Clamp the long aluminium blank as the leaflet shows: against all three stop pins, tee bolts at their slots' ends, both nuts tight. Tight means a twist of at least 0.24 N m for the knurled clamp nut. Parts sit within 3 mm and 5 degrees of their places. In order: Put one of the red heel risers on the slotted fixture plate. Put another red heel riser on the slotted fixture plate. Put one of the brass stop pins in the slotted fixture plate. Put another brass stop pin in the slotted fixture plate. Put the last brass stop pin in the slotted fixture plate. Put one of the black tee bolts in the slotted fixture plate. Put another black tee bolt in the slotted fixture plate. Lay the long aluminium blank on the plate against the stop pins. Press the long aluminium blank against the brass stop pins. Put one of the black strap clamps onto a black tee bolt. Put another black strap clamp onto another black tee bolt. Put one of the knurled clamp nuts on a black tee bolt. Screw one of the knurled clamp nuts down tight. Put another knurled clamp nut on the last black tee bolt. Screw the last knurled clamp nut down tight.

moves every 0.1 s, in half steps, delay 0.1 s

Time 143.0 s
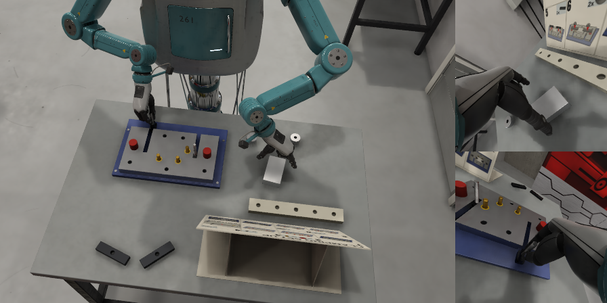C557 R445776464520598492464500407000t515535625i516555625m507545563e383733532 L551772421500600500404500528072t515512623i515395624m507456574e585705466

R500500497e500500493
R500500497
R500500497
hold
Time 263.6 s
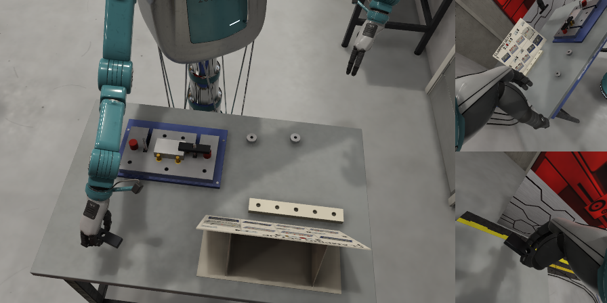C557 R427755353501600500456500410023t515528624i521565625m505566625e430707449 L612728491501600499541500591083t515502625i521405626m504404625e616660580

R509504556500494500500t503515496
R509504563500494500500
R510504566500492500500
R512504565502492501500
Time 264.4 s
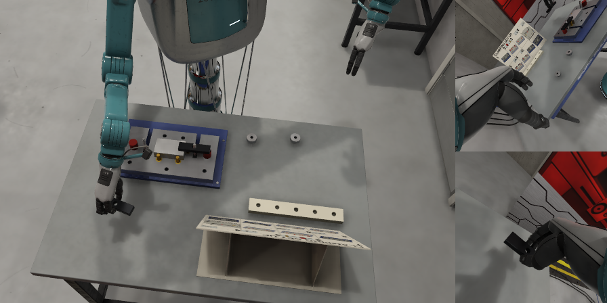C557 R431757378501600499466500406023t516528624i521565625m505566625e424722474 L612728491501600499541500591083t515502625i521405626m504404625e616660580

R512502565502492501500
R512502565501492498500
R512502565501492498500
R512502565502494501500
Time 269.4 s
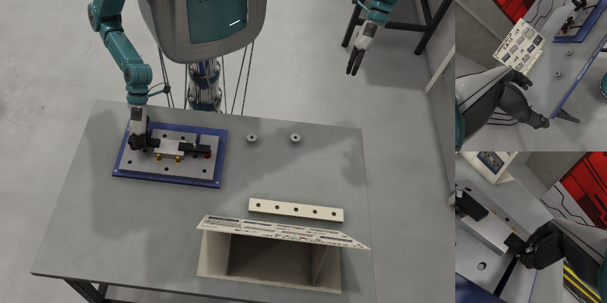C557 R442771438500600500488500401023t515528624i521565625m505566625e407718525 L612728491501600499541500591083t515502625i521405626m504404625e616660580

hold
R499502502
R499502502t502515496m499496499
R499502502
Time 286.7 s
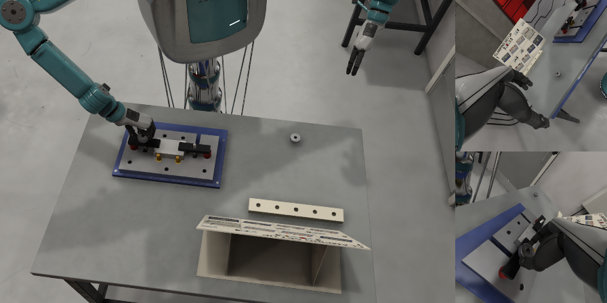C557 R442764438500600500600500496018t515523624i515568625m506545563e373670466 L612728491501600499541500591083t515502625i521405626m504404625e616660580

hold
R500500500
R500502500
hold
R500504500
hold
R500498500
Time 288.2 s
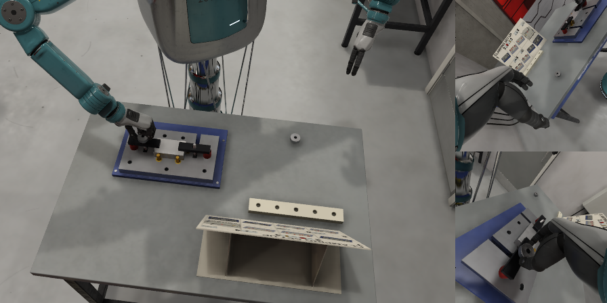C557 R442764438500600500600500496019t515522624i515568625m506545563e373670466 L612728491501600499541500591083t515502625i521405626m504404625e616660580

Rt496496500i504504500
Rt489499500i510501500m500500502
Rt484504500i515496500m500500502
Rt485508500i514493500
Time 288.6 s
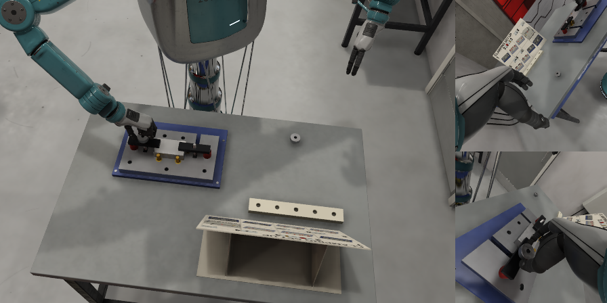C557 R442764438500600500600500496024t507519624i522572625m506545566e373670466 L612728491501600499541500591083t515502625i521405626m504404625e616660580

Rt492508500i508492500m500500502
Rt500510500i500491499
Rt506511500i495490498
Rt507510500i494491498
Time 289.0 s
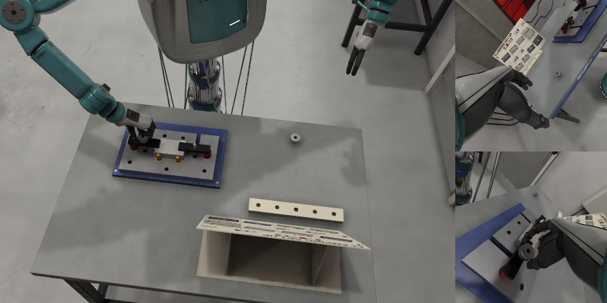C557 R442764438500600500600500496009t497529624i532562625m506545568e373670466 L612728491501600499541500591083t515502625i521405626m504404625e616660580

Rt508506500i495494499m500500501
Rt509505500i495494499
Rt510504499i494495498
Rt511504499i493495498
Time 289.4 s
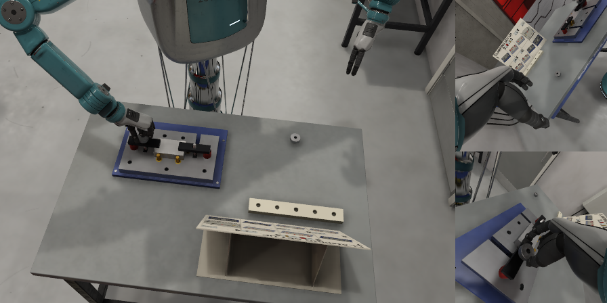C557 R442764438500600500600500496010t500529624i529563626m506545569e373670466 L612728491501600499541500591083t515502625i521405626m504404625e616660580

Rt512505498i492495497
Rt513506498i492494497
R499500502t512508498i492493497
Rt510509498i494491498
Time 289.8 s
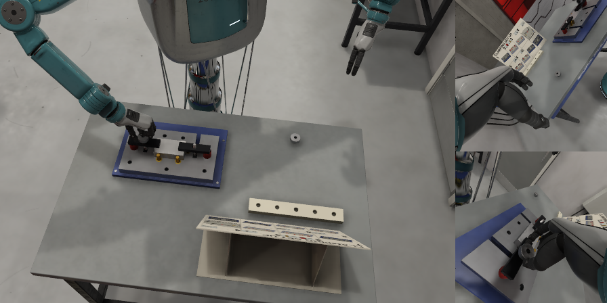C557 R442765438500600500600500496017t510523624i520568625m506545569e373670466 L612728491501600499541500591083t515502625i521405626m504404625e616660580

Rt508510498
Rt503498500i498502500
Rt502495500i500504500
Rt499495500
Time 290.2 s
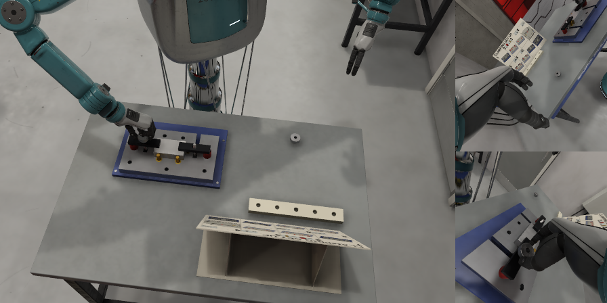C557 R442764438500600500600500496020t516522624i514570625m506545569e373670466 L612728491501600499541500591083t515502625i521405626m504404625e616660580

Rt492498500i507501500
Rt485502500i514497500
Rt482507500i517494500
Rt488508500i512492500
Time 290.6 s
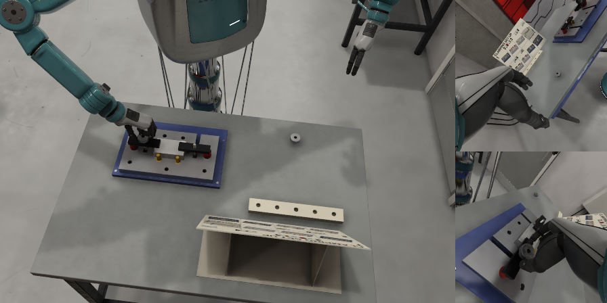C557 R442764438500600500600500496022t505520625i525571626m506545569e373670466 L612728491501600499541500591083t515502625i521405626m504404625e616660580

Rt496509499i503492499
Rt504510499i497490498
Rt507511500i494490498
Rt508506501i495493499
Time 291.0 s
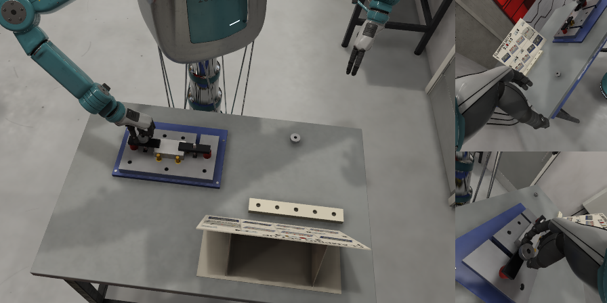C557 R442764438500600500600500496008t498529624i532561625m506545569e373670466 L612728491501600499541500591083t515502625i521405626m504404625e616660580

Rt508505500i495494498
Rt509505499i494495498
Rt510505499i493495498
Rt511505499i492495498
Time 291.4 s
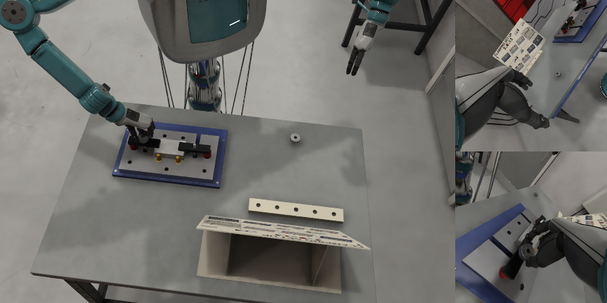C557 R442764438500600500600500496012t502527624i527564626m506545569e373670466 L612728491501600499541500591083t515502625i521405626m504404625e616660580

Rt512506498i492494497
Rt512507498i492493497
Rt511508498i494492498
Rt509509498
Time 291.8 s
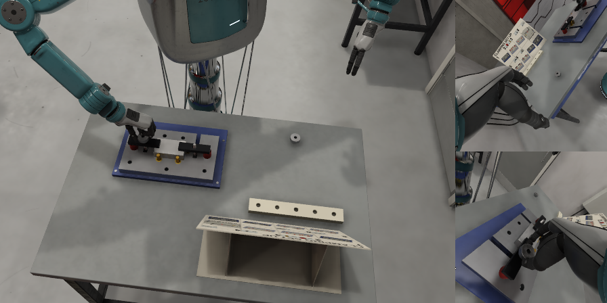C557 R442764438500600500600500496018t513523624i517568625m506545569e373670466 L612728491501600499541500591083t515502625i521405626m504404625e616660580

Rt505499500i498501500
Rt503496500i499504500
Rt501495500i499504500
Rt495497500i504502500
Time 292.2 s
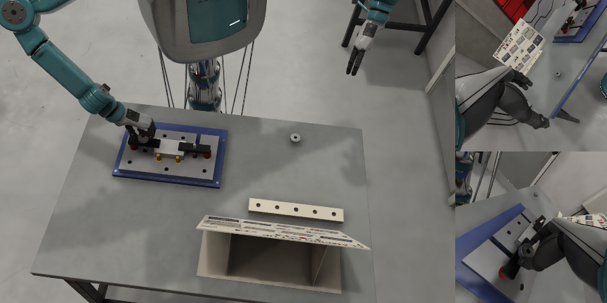C557 R442764438500600500600500496022t517521624i515571626m506545569e373670466 L612728491501600499541500591083t515502625i521405626m504404625e616660580

Rt487500500i511499500
Rt482505500i516495500
Rt484508500i515493500
Rt492509499i507492499
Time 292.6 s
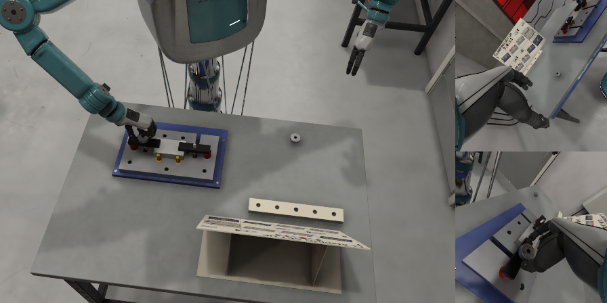C557 R442764438500600500600500496019t499522625i531568626m506545569e373670466 L612728491501600499541500591083t515502625i521405626m504404625e616660580

Rt501510499i499491498
Rt507511499i494490498
Rt509507500
Ri495494499
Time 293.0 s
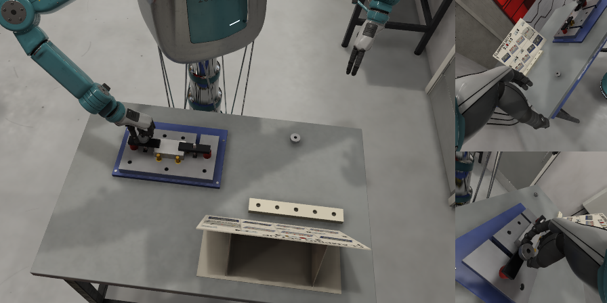C557 R442764438500600500600500496008t498530624i531562625m506545569e373670466 L612728491501600499541500591083t515502625i521405626m504404625e616660580

Rt509505500i495494498
Rt509505500i493495498
Rt511505499i493495498
Rt512505498i492494497
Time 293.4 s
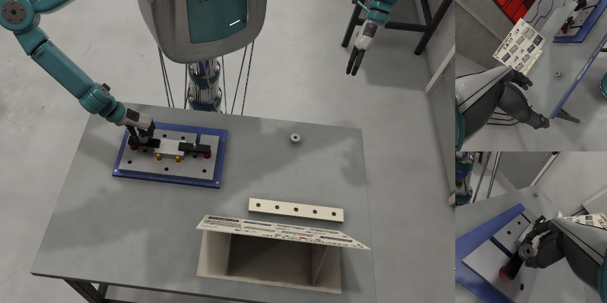C557 R442764438500600500600500496012t502527625i527564626m506545569e373670466 L612728491501600499541500591083t515502625i521405626m504404625e616660580

Rt512506498i492493498
Rt511508498i492493498
Rt510509498
Rt505500500i497500500
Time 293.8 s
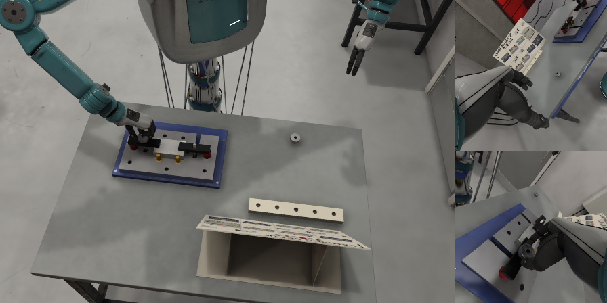C557 R442764438500600500600500496018t513523625i516568626m506545569e373670466 L612728491501600499541500591083t515502625i521405626m504404625e616660580

Rt503497500i499503500
Rt502495500i499505500
Rt498496500i501503500
R500502500t490499500i508501500
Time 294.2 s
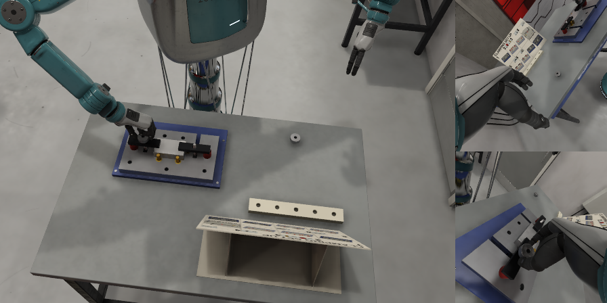C557 R442764438500600500600500496023t517520625i514572626m506545569e373670466 L612728491501600499541500591083t515502625i521405626m504404625e616660580

Rt483504500i515496500
Rt483508500i517493500
Rt489508499i510492499
Rt498509500i502491499
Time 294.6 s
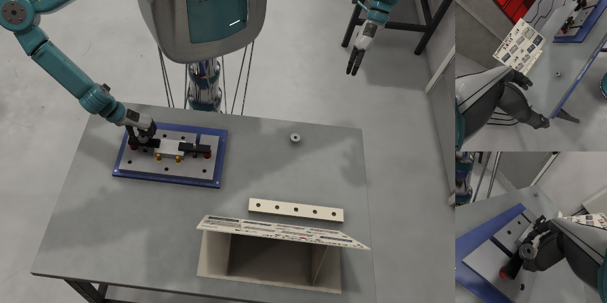C557 R442765438500600500600500496015t497525625i533566626m506545569e373670466 L612728491501600499541500591083t515502625i521405626m504404625e616660580

Rt505510499i496490498
Rt507510499i494490498
Rt508506500i495493499
Rt509505500i495494498
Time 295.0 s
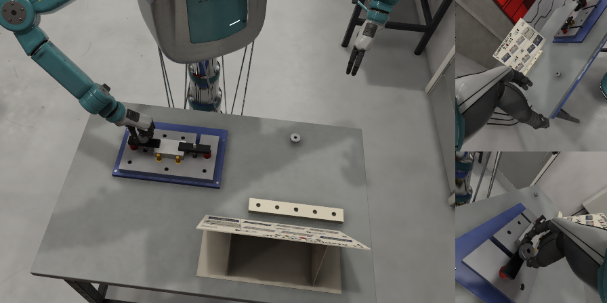C557 R442765438500600500600500496008t498529624i531561625m506545569e373670466 L612728491501600499541500591083t515502625i521405626m504404625e616660580

Rt510505500i494495498
Rt511505499i493495497
Rt512506498i492495497
Rt512506498i491494498
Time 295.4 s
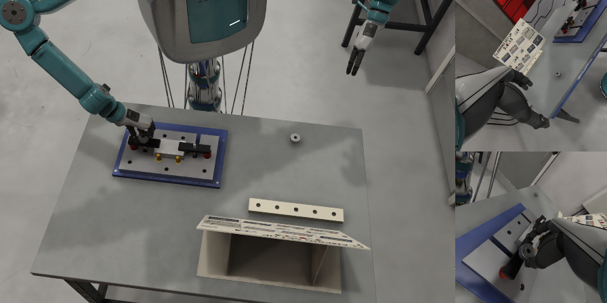C557 R442765438500600500600500496015t505525624i525566625m506545569e373671466 L612728491501600499541500591083t515502625i521405626m504404625e616660580

Rt512508498i492493498
Rt510509498i494492498
Rt508509498
Rt503498500i498501500
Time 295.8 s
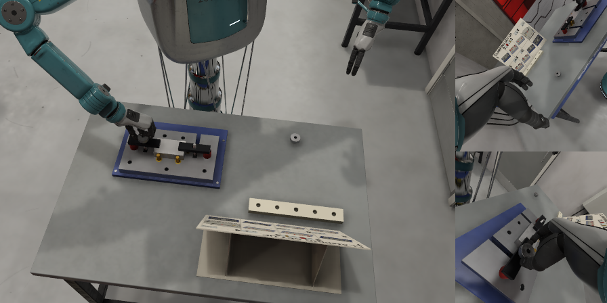C557 R442765438500600500600500496018t516523624i515568625m506545569e373671466 L612728491501600499541500591083t515502625i521405626m504404625e616660580

Rt502495500i499504500
Rt500495500i499504500
Rt493498500i505502500
Rt486502500i513499500
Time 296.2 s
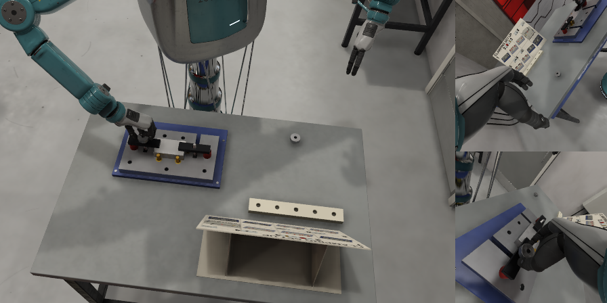C557 R442765438500600500600500496024t517519625i515572626m506545569e373670466 L612728491501600499541500591083t515502625i521405626m504404625e616660580

Rt482506500i517494500
Rt486508500i513492500
Rt494509499i505492499
Rt503510499i498491498
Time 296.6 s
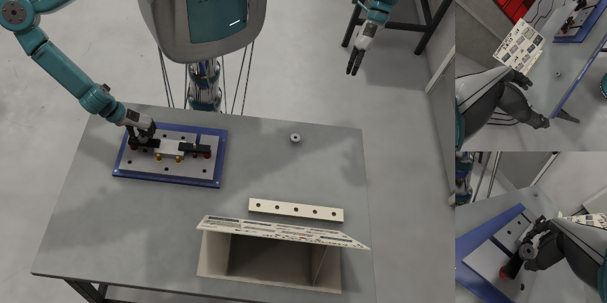C557 R442765438500600500600500496015t497524625i533566626m506545569e373670466 L612728491501600499541500591083t515502625i521405626m504404625e616660580

Rt507511499i494490498
Rt508506500
Rt508505500i495493498
Rt509505500i494494498
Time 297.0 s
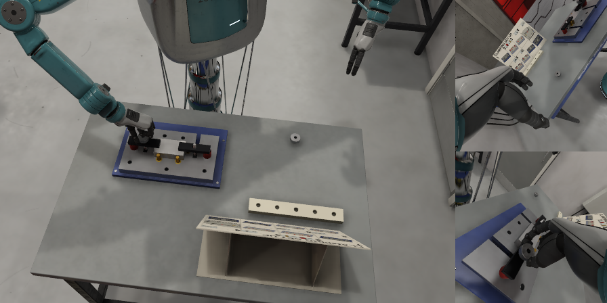C557 R442765438500600500600500496009t500529624i531562625m506545569e373670466 L612728491501600499541500591083t515502625i521405626m504404625e616660580

Rt510505500i493495498
Rt512505499i492495498
Rt513506498i492494497
Rt513507498i492493497
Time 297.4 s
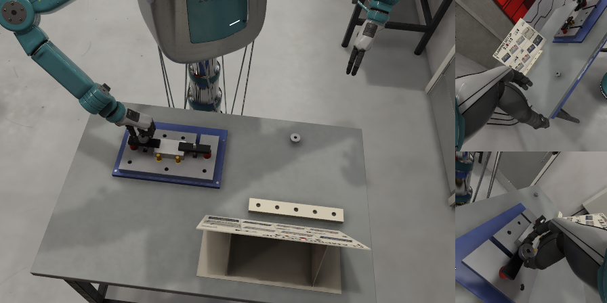C557 R442765438500600500600500496016t506524625i523567626m506545569e373670466 L612728491501600499541500591083t515502625i521405626m504404625e616660580

Rt511508498i493492498
Rt509510498
Rt504500500i497500500
Rt502497500i498503500
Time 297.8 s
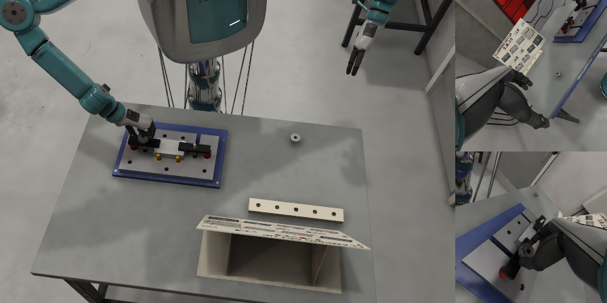C557 R442765438500600500600500496019t516523625i515569626m506545569e373671466 L612728491501600499541500591083t515502625i521405626m504404625e616660580

Rt501495500i499504500
Rt497497500i503503500
Rt489500500i510500500
Rt483504500i516495500
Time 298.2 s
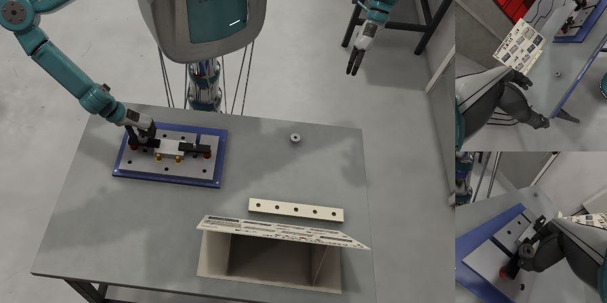C557 R442765438500600500600500496024t509519625i521572626m506545569e373670466 L612728491501600499541500591083t515502625i521405626m504404625e616660580

Rt483508499i515492499
Rt491508499i509492499
Rt500510500i500492499
Rt506510500i495490499
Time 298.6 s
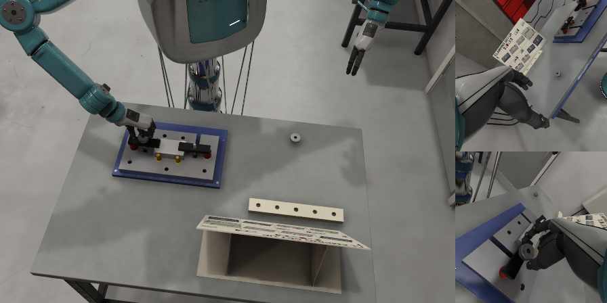C557 R442765438500600500600500496011t497528624i533563625m506545569e373670466 L612728491501600499541500591083t515502625i521405626m504404625e616660580

Rt507510499i494491498
Rt508506500i495493498
Rt509505500i495494498
Rt510504500i494495498
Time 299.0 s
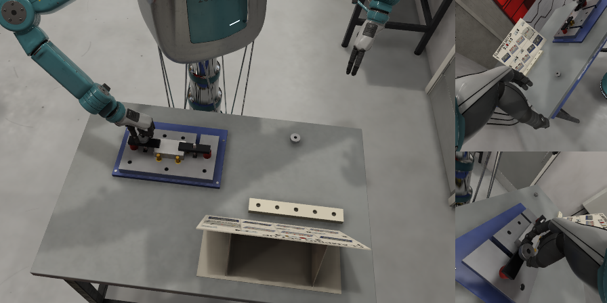C557 R442765438500600500600500496009t500529624i530562626m506545569e373670466 L612728491501600499541500591083t515502625i521405626m504404625e616660580

Rt511504499i493495498
Rt512505498i492495497
Rt513506498i492494497
Rt512508498i492493498
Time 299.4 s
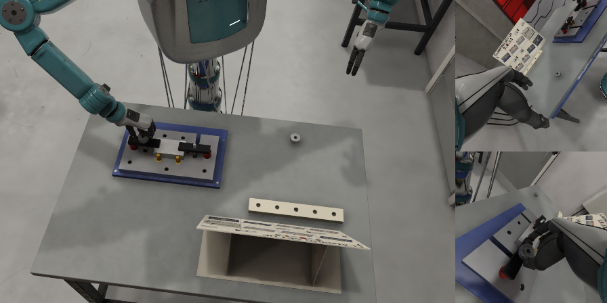C557 R442765438500600500600500496017t508524624i521567625m506545569e373671466 L612728491501600499541500591083t515502625i521405626m504404625e616660580

Rt510509498
Rt508510498
Rt503498500i498502500
Rt502495500i499504500
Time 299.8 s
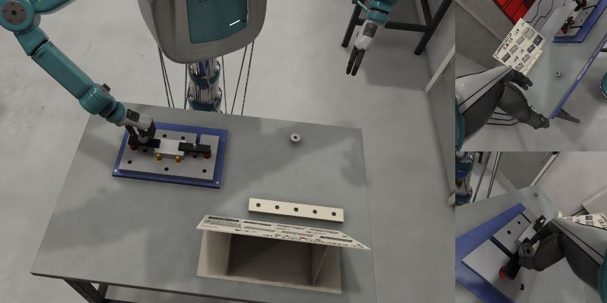C557 R442765438500600500600500496020t516522624i515570626m506545569e373671466 L612728491501600499541500591083t515502625i521405626m504404625e616660580

Rt499495500i500504500
Rt492498500i507501500
Rt485502500i514497500
Rt482507500i517493500
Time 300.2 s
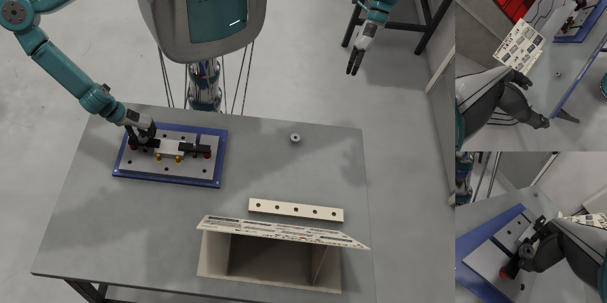C557 R442765438500600500600500496023t505520625i526571626m506545569e373670466 L612728491501600499541500591083t515502625i521405626m504404625e616660580

Rt487509500i511492500
Rt496509500i503492499
Rt504510499i496491498
Rt507510499i494490498
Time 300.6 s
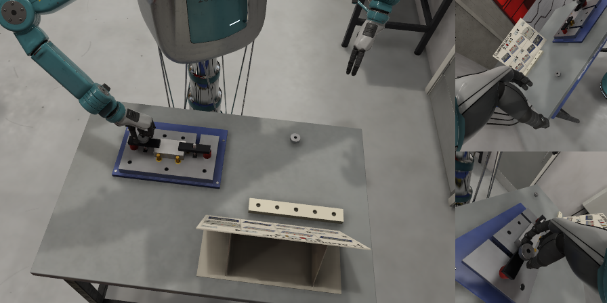C557 R442765438500600500600500496009t498529625i532562625m506545569e373670466 L612728491501600499541500591083t515502625i521405626m504404625e616660580

Rt508506500i495493499
Rt508505500
Rt509505500i494495498
Rt510505499i493495497
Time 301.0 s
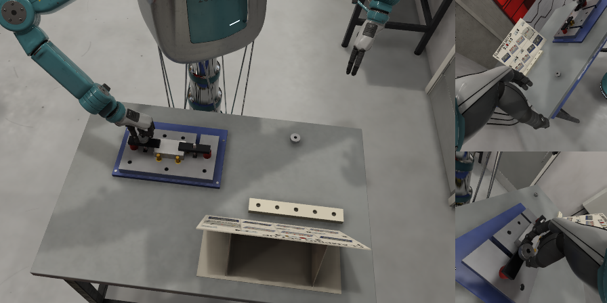C557 R442765438500600500600500496011t501528625i529563626m506545569e373670466 L612728491501600499541500591083t515502625i521405626m504404625e616660580

Rt511505498i492495497
Rt512506498i492494497
Rt512507498i493493498
Rt511508498i494492498
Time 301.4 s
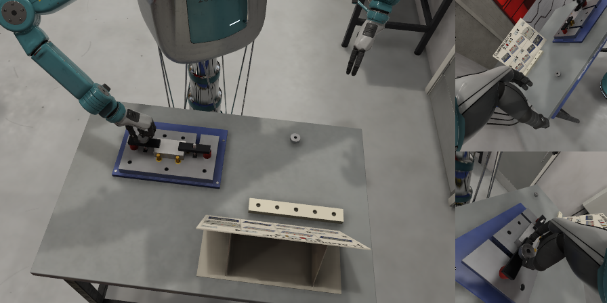C557 R442765438500600500600500496017t510524624i519567625m506545569e373671466 L612728491501600499541500591083t515502625i521405626m504404625e616660580

Rt509509498
Rt504499500i498501500
Rt502496500i499504500
Rt500495500i499504500
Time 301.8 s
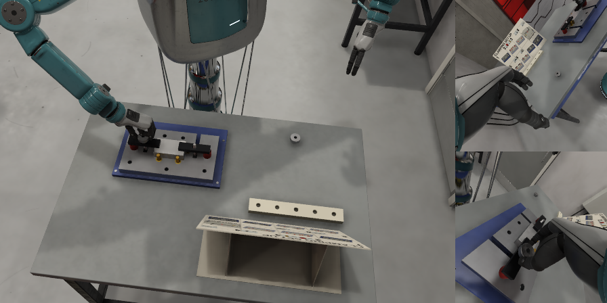C557 R442765438500600500600500496021t517521624i515570626m506545569e373670466 L612728491501600499541500591083t515502625i521405626m504404625e616660580

Rt495497500i504503500
Rt487500500i511499500
Rt482505500i516495500
Rt484508500i515493500
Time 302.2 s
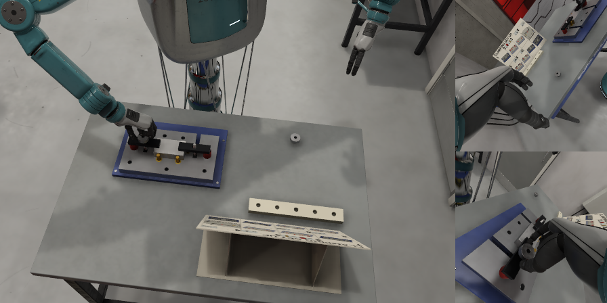C557 R442765438500600500600500496022t504520625i526571626m506545569e373670466 L612728491501600499541500591083t515502625i521405626m504404625e616660580

Rt493509499i507492499
Rt502510500i499491499
Rt507511499i494489498
Rt508507500
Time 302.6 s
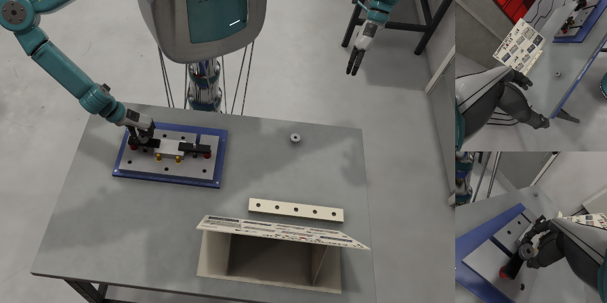C557 R442765438500600500600500496009t498529624i531562625m506545569e373670466 L612728491501600499541500591083t515502625i521405626m504404625e616660580

Rt508506500i495494498
Rt509505500i495494498
Rt510505499i493495498
Rt511505499i492495498
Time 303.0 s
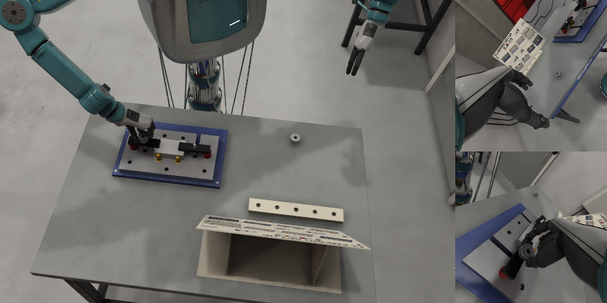C557 R442765438500600500600500496013t503526624i527564626m506545569e373670466 L612728491501600499541500591083t515502625i521405626m504404625e616660580

Rt512506498i491494497
Rt512507498i492493497
Rt511508498i493492498
Rt509509498
